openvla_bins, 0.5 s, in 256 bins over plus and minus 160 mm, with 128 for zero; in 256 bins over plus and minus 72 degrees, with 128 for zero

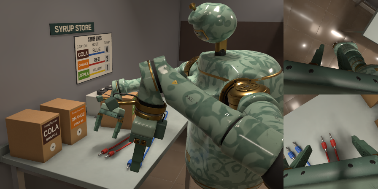R -162 167 1217, -31 95 -11, -77 -18 61, 110. L -10 156 639, -20 93 31, 17 -28 94, 35. Base. Camera 1460, 1 -96 -28

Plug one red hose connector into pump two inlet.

128 137 131 128 128 128 157 128 128 128 128 128 128 82 128 128 128
